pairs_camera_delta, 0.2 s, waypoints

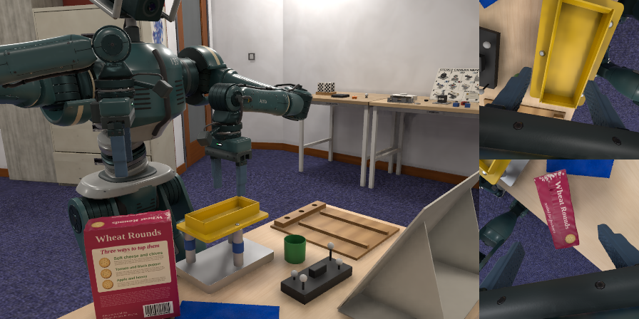R -213 5 736, 3 97 26, 18 25 -95, 97. L -25 64 936, 3 96 26, -69 -17 70, 70. Base. Camera 1249, -3 -97 -26

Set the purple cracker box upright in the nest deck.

R: position x=+1 y=+25 z=+6 grip=-3 | L: position x=+33 y=+0 z=-15 rotation rx=+0.0 ry=+0.5 rz=+0.1 grip=-4
